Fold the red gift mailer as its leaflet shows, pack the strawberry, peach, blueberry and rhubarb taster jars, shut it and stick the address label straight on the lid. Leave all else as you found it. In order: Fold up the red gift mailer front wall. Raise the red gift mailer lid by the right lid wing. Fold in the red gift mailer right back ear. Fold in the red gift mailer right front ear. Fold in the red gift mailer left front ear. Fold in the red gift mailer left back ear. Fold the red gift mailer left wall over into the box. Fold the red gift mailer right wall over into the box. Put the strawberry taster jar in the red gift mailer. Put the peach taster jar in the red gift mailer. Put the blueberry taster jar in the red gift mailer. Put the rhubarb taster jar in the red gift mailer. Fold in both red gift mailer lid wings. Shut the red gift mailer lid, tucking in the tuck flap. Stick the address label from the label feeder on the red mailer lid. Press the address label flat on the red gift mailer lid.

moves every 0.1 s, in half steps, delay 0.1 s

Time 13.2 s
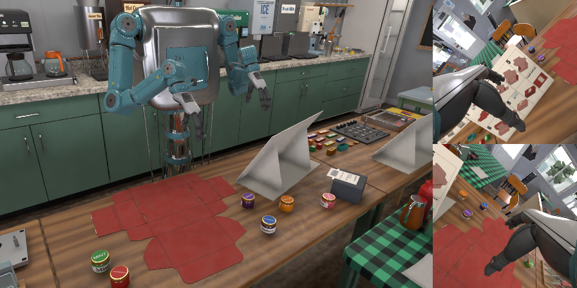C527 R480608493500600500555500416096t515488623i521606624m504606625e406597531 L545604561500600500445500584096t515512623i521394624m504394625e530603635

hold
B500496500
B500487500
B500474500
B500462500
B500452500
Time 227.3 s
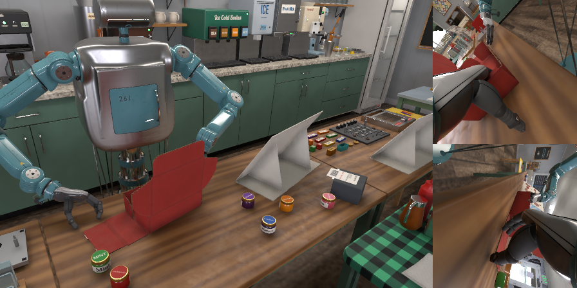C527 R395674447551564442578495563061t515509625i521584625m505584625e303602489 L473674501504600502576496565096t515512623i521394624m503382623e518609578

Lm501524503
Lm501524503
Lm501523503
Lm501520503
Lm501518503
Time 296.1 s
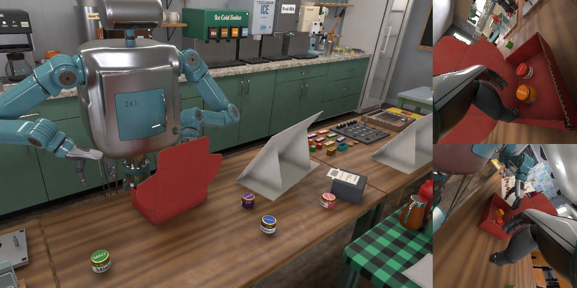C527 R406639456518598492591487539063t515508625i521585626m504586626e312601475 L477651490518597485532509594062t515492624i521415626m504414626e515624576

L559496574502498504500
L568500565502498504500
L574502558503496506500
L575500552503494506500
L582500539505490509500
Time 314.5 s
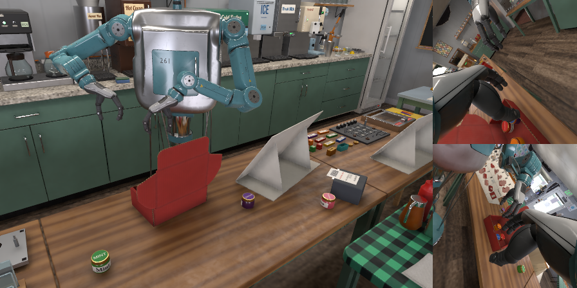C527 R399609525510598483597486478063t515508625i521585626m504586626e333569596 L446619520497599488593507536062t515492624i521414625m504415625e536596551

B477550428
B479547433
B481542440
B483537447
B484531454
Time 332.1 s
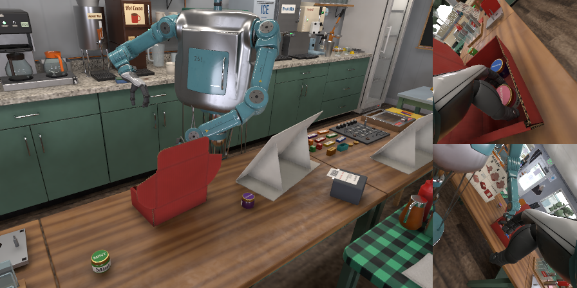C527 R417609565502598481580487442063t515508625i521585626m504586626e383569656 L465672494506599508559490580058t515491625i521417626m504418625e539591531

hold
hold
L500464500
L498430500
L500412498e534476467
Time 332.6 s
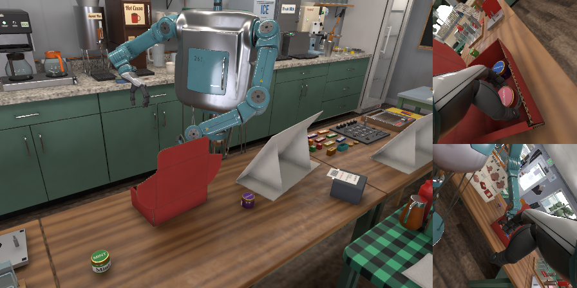C527 R417609565502598481580487442063t515508625i521585626m504586626e383569656 L465667494505600508559490580061t515492624i521415626m504415625e541590530

L500412500
L502412498
L504420498
L504450498
L502482500
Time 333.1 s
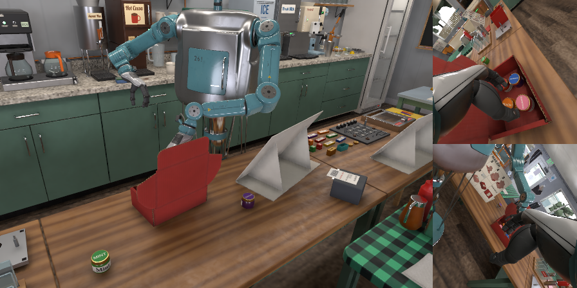C527 R417609565502598481580487442063t515508625i521585626m504586626e383569656 L465646494505600508559491580061t515491624i521415626m504415625e548585523

hold
L498500500
hold
L512482505498508500500t500499500
L533450511496522498500t500494500i500503500m500502500
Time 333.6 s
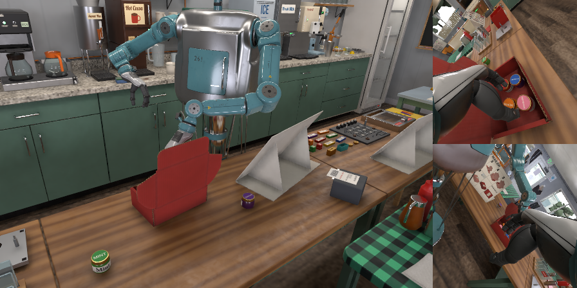C527 R417609565502598481580487442063t515508625i521585626m504586626e383569656 L465644494506599508560490580061t515491624i521415626m504415625e549584522

L550426517492534497500t500498500i500501500
L554420518492538497500t500497500i500502500e575456472
L552424518494538497500t501489499i500507499m500504499
L550430517494538497500t500498500i500504500m500504500
L551438515494538499500t500494500i500504500
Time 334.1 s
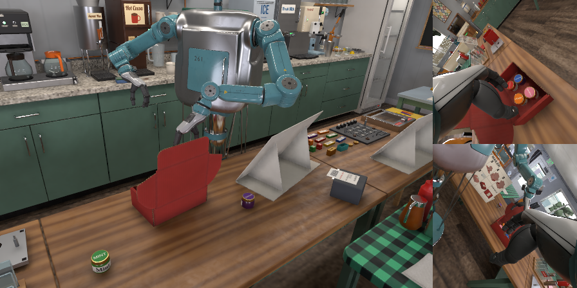C527 R417609565502598481580487442063t515508625i521585626m504586626e383569656 L478626498509600499581494559048t516483624i521421625m504419625e565576517

L551446513494538499500t500503500i501500500m500502501
L551452509494538501500t500501500i500501500m500500501
L554456508494538501500m500501500
L554456508496538502500t500498500i500501500
L550454507496538502500t500494499i500504499m500503499
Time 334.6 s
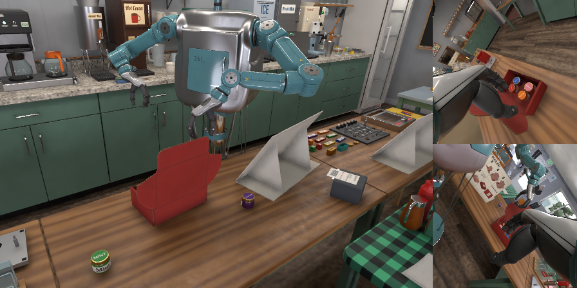C527 R417609565502598481580487442063t515508625i521585626m504586626e383569656 L491613500506599490596497529047t515484624i521422625m504421625e582565516

L548454507494538501500t500499500i500501500m500501500
L548452507494538501500t500496500i500503500m500502500
L550452507494538501500t500501500i500500501m500500501
L552452507496538502500t500501500m500502500
L554452508496538502500m500502500
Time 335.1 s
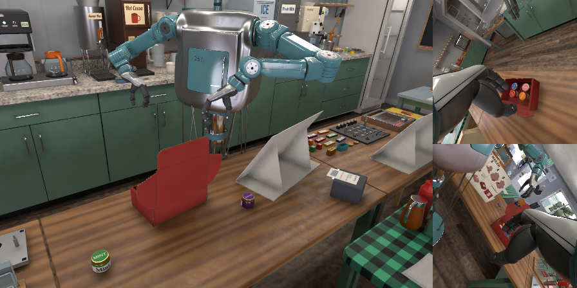C527 R417609565502598481580487442063t515508625i521585626m504586626e383569656 L504600502500599483600500495041t515480624i521425626m504423626e597553520

L552454507494538501500i500501500
L540464504496530502500
L520482502
L504496498500504500500
hold
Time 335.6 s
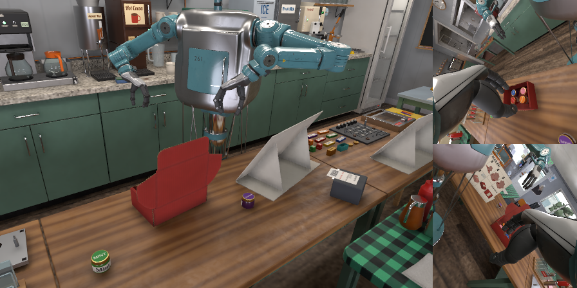C527 R417609566502598481580487442063t515508625i521585626m504586626e383569656 L513592503494598481596501471041t515481624i521426626m504425625e606545525

L500502500
hold
B502497505
B504491512
B506484521
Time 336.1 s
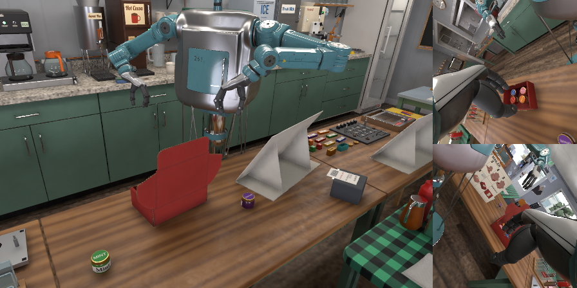C527 R416609565502598481581487443063t515508625i521585626m504586626e382569656 L513592503494598480596501472041t515481624i521426626m504425625e606545526

B508478529
B511473538
B514468545
B517462552
B519458559
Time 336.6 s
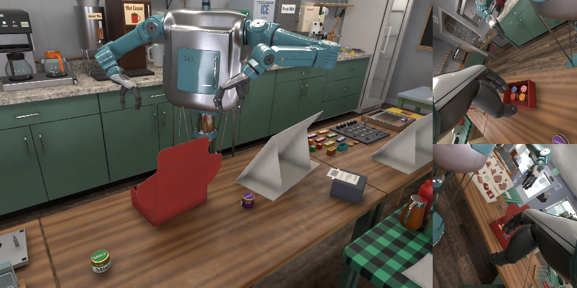C527 R408609554505598481588487454063t515508625i521585626m504586626e364569641 L513592506496598480599501485041t515481624i521426626m504425625e602545539

B520454565
B522451570
B524448574
B525445577
B526443580
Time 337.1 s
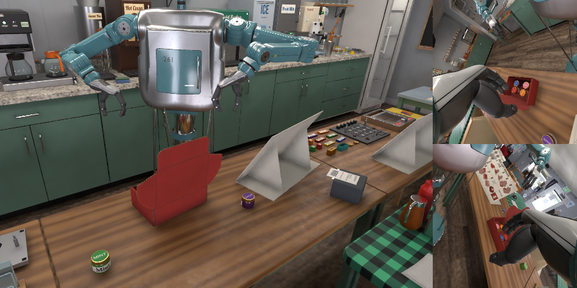C527 R397609530510598483597487479063t515508625i521585626m504586626e333569605 L511592511502598479599500512041t515481624i521426626m504425625e589545565

B527443581
B527443582
B527443581
B526443580
B526445578
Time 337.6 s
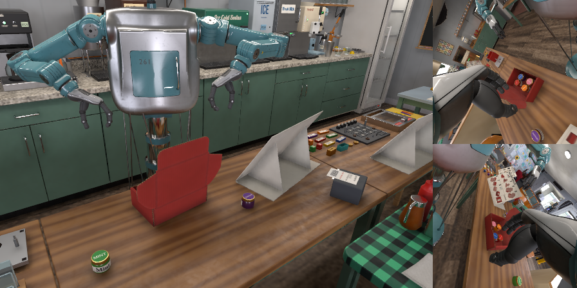C527 R393609499514598487599487509063t515508625i521585626m504586626e309569551 L507592516508598481591500541041t515481624i521426626m504425625e565545591

B525447575
B523450571
B521453566
B519457561
B516462555
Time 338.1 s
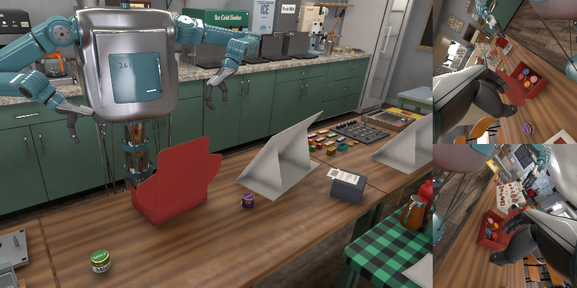C527 R397609472517598491593487535063t515508625i521585626m504586626e303569498 L502592518513598484577500564041t515481624i521426626m504425625e537545607

L502500500 B514467547
B512472539
B510477532
B507483524
B504489515
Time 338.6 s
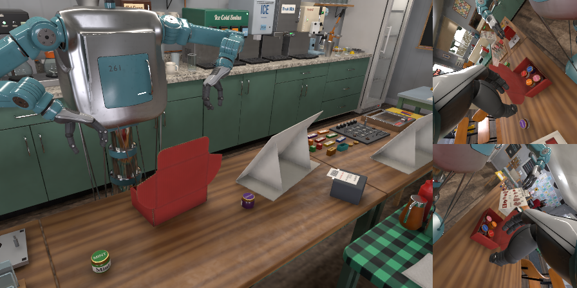C527 R403609458519598494586487550063t515508625i521585626m504586626e306569466 L499592520515598486566500575041t515481624i521426626m504425625e518545613

hold
hold
hold
hold
hold
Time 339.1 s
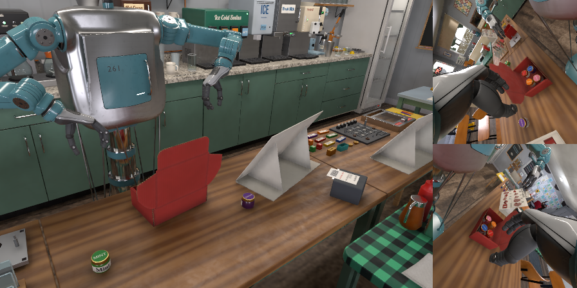C527 R404609457519598494585487551063t515508625i521585626m504586626e307569461 L499592520515598486564500577041t515481624i521426626m504425625e515545614

hold
R500510500e498504498 L500510500e500518500
R500526500e499514494 L500526500e498544498
R500542500e499526492 L500542500e498564498
R502550498e499534492 L500552498e498568498
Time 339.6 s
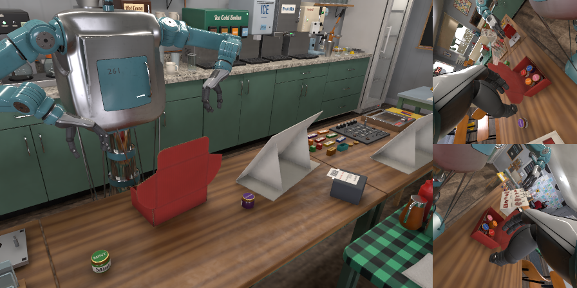C527 R403613456519598494585487551063t515508625i521585626m504586626e307570461 L499596520515598487564500577041t515481624i521426626m504425625e515549614

R500552500e499534494 L500554500e498568498
R500546500e499530492 L500546500e498564498
R500534502e497524490 L500532502e500556498
L500514500e500538498
hold
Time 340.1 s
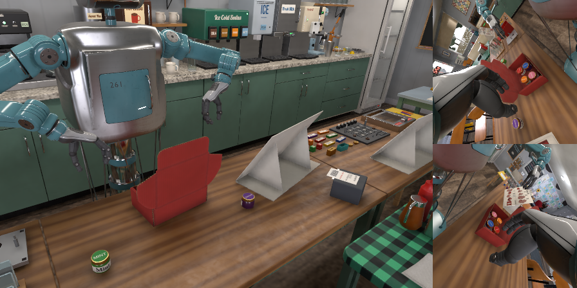C527 R404624456519598494585487551063t515508625i521585626m504586626e306578459 L499607520515598487564500577041t515481624i521426626m504425625e515566614

hold
hold
hold
hold
R511496487498486498500m500499500 L505504490496514500500
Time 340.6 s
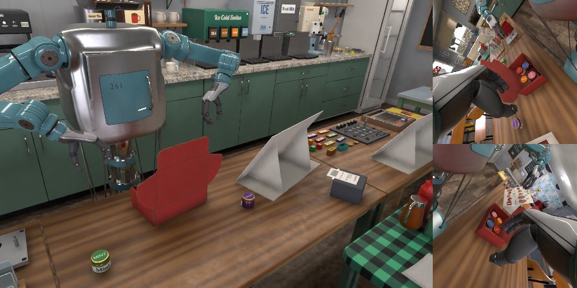C527 R404624456519598494585487551063t515508625i521585626m504586626e306579458 L499607520516598487564500577041t515481624i521426626m504425625e515568613

R525490476495474493500t500505500i500497500m500498500 L508506481494526499500
R533486471495466491500t500501500i500499500 L513508475492532499500
R533486475495466491500t500504500i500496500m500495500 L513508475492534499500
R531484477495466491500t500504500m500498500 L512506477492534499500
R529482475493466491500t500512499i500492499m500496499 L512508479492534499500
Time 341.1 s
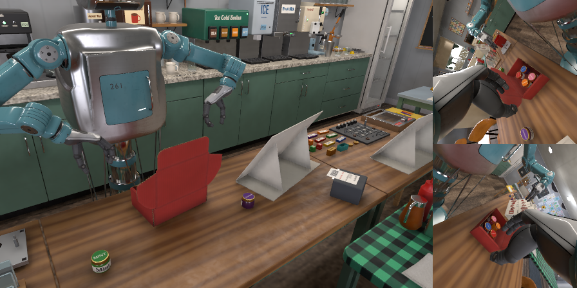C527 R410621451526597496569484571057t516511625i521582626m504582626e315585454 L501608514512597477581504559041t515481624i521426626m504425625e515572608

R531482473493466491500t500502500i500497500 L512508479490532499500
R531484473495468491500t500503500i500497500m500496500 L512508477490532499500
R531484475495468491500t500508499i500493500m500494500 L512506477492534499500
R533484475493466491500t500499500i500499500m500501500 L512508477492534499500
R533492477493466491500t500498500m500499500 L510512479492532499500
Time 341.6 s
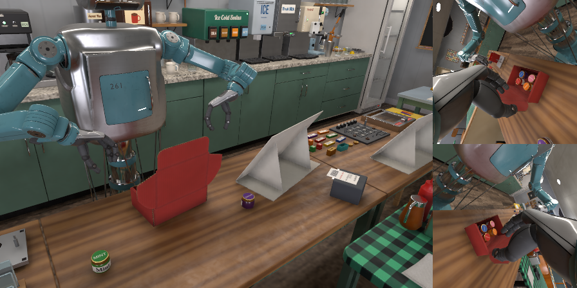C527 R419616444534594500543484589040t516521624i521574625m504576625e330590448 L504610508503595468595507531041t515481624i521426626m504425625e516577598

R534502481495468491500t499497500i500502500 L508516479492532499500
R534506483495468491500 L506516481492532499500
R536508484493466491500m500499500 L506516481492532499500
R536508484493466491500 L506518481492534499500
R536508484493468491500 L506516479492534499500
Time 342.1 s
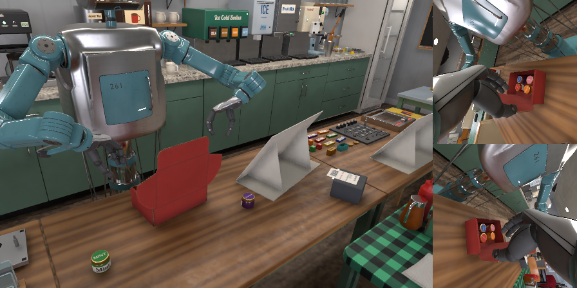C527 R428617440541591507513487598044t515518624i521576625m504576625e347590444 L506614503493592461600509501041t515481624i521426626m504425625e516581586

R534508483493468493500t500504500i500497500m500499500 L506516479492532499500
R534510483493466493500t500501500i500499500 L508516481492532499500
R536508484493466491500t500503500i500498500m500499500e560470486 L508518481492532497500
R534506485495470491500t500499500i500501500 L508516481492530497500
R521504490496482496500e533476491 L505510486496520498500
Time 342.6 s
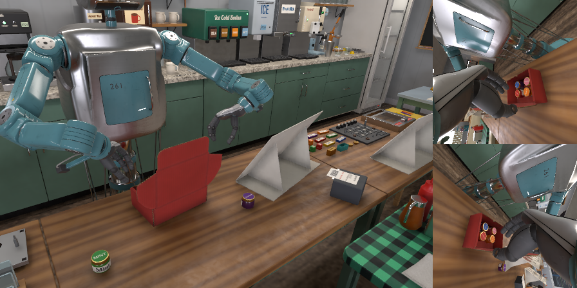C527 R437619436544588515482492598040t515520624i521574625m504575625e364586441 L507618497481589458596507471041t515481624i521426626m504425625e514582573

L503504494498508500500
R500500498498500500500 L500500500
R498498500
Ri500499500
hold
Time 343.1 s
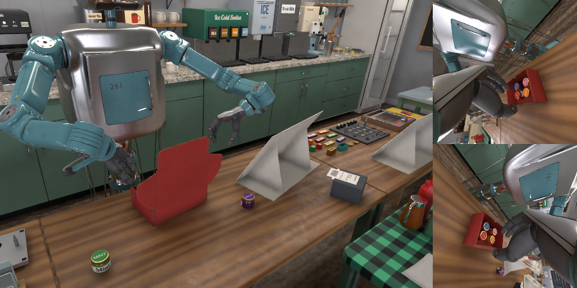C527 R439619435545588516476494597041t515519624i521575625m504575625e368583439 L507619496478588458594506465041t515481624i521426626m504425625e514581569

R508516503 L497514490
R521540508502502502500 L495540473502502502500
R529556511504504502500 L492556463504504502500
R529554509 L489556467
R519542508t500501500i500499500 L488544477t500499500i500502500m500501500
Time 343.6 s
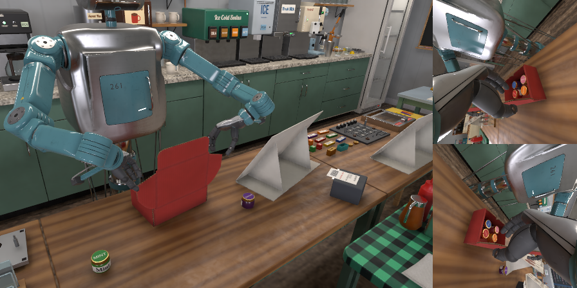C527 R443627436544588517478492597041t515519624i521574625m504575625e372585441 L506627491476588460593508464041t515481624i521426626m504425625e511583563

R511528509498500500500t501506499i500496499m500498499 L491530489t500494499i500505499m500502499
R505516509t500501500i500499500m500499500 L495516493t500499500i500502500m500501500
Rt501506500i500496500m500498500 L498508498t500495499i500504499m500502499
Rt500499501i500501501m500499501 Lt500501500i500498500m500501500
Rt500502500i500498500m500499500 Li500498500
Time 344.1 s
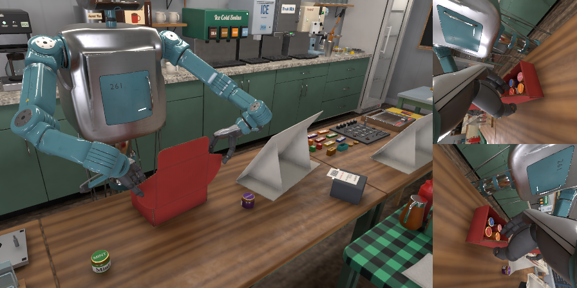C527 R445633438544588517478492597034t515523624i521571625m504573625e374587443 L504633488477589460593508464033t515477624i521430625m504427625e508585558

Rt500497500i500502500 Lt500502501
hold
hold
R500500500500498500500t500505500i500495500m500496500 L500500500500502500500t500495500i500505500m500504500
R498500500500496500500t500505500 L498500502500504500500
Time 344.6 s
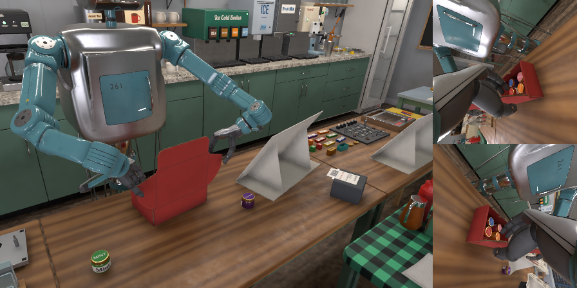C527 R445633438544588517478493597037t515521624i521573625m504572625e374587443 L505633489477588460593508464036t515479624i521428625m504428625e508585558

R498500502500494500500i500495500m500496500 L498498502500504500500t500495500i500505500m500504500
R498498502t500504500i500495500m500496500 L498498504500504500500t500496500i500505500m500504500
R498498502i500495500m500496500 L498498504t500496500i500505500m500504500
R498500502500498500500t500504500i500495500m500496500 L498500504t500496500i500505500m500504500
R498500504t500504500i500494500m500496500 L498500502500502500500t500496500i500505500m500504500
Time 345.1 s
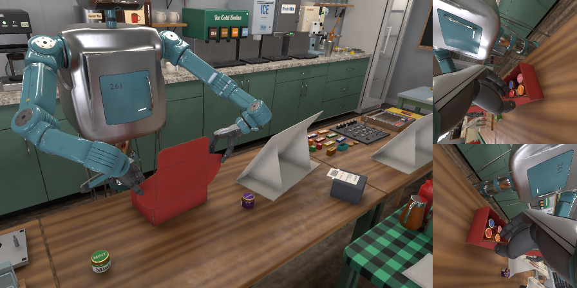C527 R445632438543588518475493597022t516528624i521564626m504565625e375587443 L504633489476589460592508461021t516472624i521436625m504434625e508585558

R500500504500498500500t500504500i500494500m500496500 L498500502t500496500i500505500m500504500
R498500504500502500500t499504500i500494500m500496500 L496500504500498500500t500496500i500505500m500504500
R495498508500510500500t499504500i500494500m500496500 L491500505500490500500t499496500i500505500m500504500
R495498512500520500500t500504500i500494500m500496500 L489500507500480500500t499496500i500505500m500504500e508510539
R494500515500526502500t500505500i500495499m500496500 L485500507500474498500t500495500i500506500m500504500
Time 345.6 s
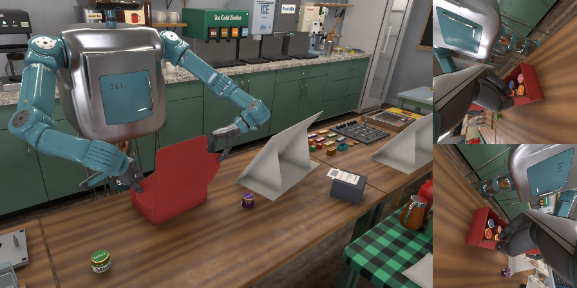C527 R444632439544588516479493597009t515533624i521555626m504559625e373588443 L503633490477589459593508465009t515466625i521444626m504441625e509586561

R494500515500528502500t500505500m500496500 L485498508502472498500t501500500i500505500m500504500
R494498515500526502500t500505499i499496499m500499500 L485498508502474500500t501489496i500506497m500502499
R497498510500518500500t502516494i499491496m500496498 L489498505500482500500t502478491i499512494m500505497
Rt503526489i498484493m500493496 Lt504469486i499515491m500508495
Rt504528486i498483491m500491495 Lt504473488i499513493
